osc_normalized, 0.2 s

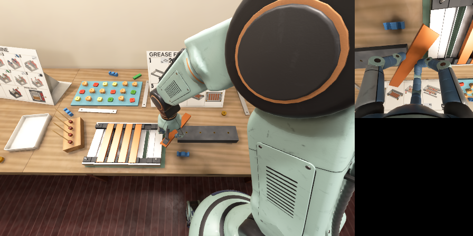R 337 237 113, 3 -3 -100, 59 81 0, 22, tips 0 -27 146, 6 14 141, -4 14 140. Base. Head 0 57. Camera 38 210 696, 54 0 -84, 0 -100 0

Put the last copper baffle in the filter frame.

[-0.094, 0.307, -0.081, -0.013, -0.003, 0.342, 0.91, 0.000, 0.000, 0.000, 0.000, 0.000, 0.000, 0.000, 0.000, 0.000, 0.000, 0.000, 0.000, 0.000, 0.000]
